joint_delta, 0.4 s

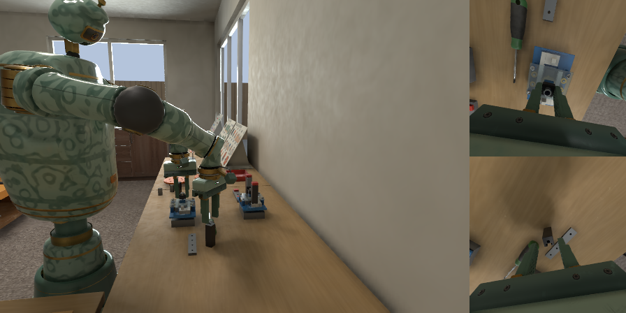R joints 90 33 -109 96 105 -81 -56, 470 -159 875, 0 0 -100, -58 -81 0, 40. L joints 77 20 -97 109 97 -100 34, 373 35 880, 4 -1 -100, -100 -3 -4, 23. Torso joints 354. Base. Camera 454 -958 1216, 11 97 -20, 99 -11 1

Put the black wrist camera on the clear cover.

R500500500500501500500500 L495501498498492504497489 B500500500
